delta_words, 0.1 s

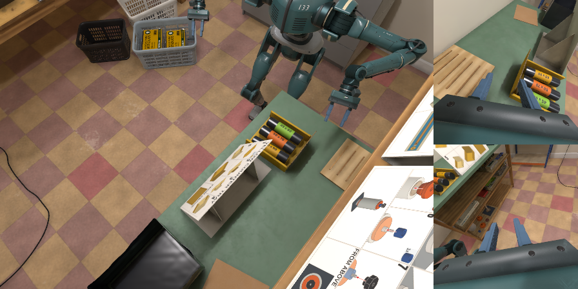R -152 1090 1188, -11 61 -79, -99 1 15, 33. L 453 1027 587, -33 63 -70, -91 -1 41, 54. Base. Camera 2038, -4 90 43, 100 4 0

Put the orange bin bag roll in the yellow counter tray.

R right 0 tipaway 0 L right 14 near 3 tipnear 1 cw 5 B500500500
